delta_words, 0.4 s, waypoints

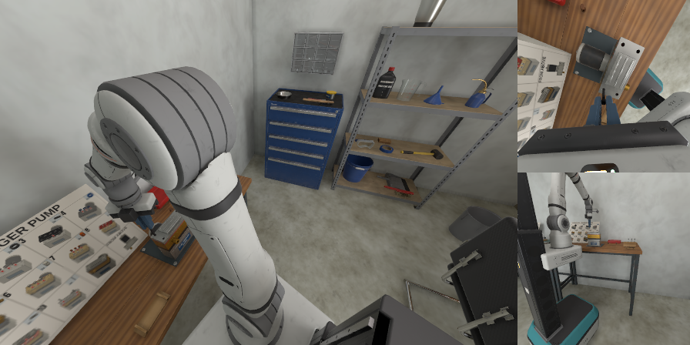R -361 489 318, 0 100 -1, 99 0 13, 8. Base. Head -51 40. Camera 1496, 0 64 76, 100 0 0

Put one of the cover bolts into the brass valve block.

R right 1 down 2 tipaway 1 close 7 B500500500
